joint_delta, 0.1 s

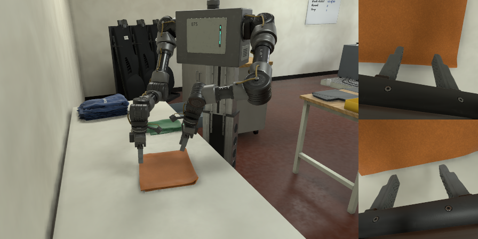R joints 29 -7 -15 65 -15 -94 -99, 576 -107 884, 3 -4 -100, 76 65 0, 70. L joints 55 16 -90 97 -62 -36 100, 422 21 899, 12 -27 -96, -84 -55 5, 50. Torso joints 925. Base. Camera 1336 561 1446, -80 -48 -36, -51 86 -2

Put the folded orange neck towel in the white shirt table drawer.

R500500501501500499500500 L523492497490432507587500 B500500500
